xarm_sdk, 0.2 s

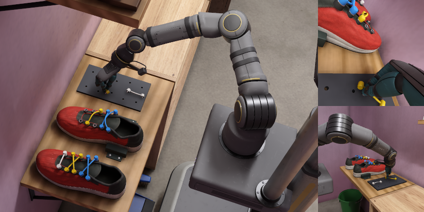R 538 -72 24, 0 0 -100, 73 68 0, 0, tips 13 34 106, 13 47 106, 5 37 62. Base. Camera 217 901 1515, 7 -54 -84, -95 -30 11
arm.set_servo_cartesian([537.7, -71.8, 24.1, 179.9, -0.1, 133.1])
arm.set_gripper_position(0)
arm.move_thumb(12.7, 34.4, 105.7)
arm.move_index(13.4, 46.5, 106.3)
arm.move_middle(5.4, 37.0, 62.2)
base.move(0.0, 0.0, 0.0)

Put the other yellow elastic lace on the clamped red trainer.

arm.set_servo_cartesian([537.6, -71.8, 46.9, 179.9, -0.1, 133.0])
arm.move_thumb(13.3, 44.0, 102.6)
arm.move_index(15.9, 32.6, 101.9)
arm.move_middle(5.4, 37.0, 59.2)
base.move(0.1, -0.1, 0.0)
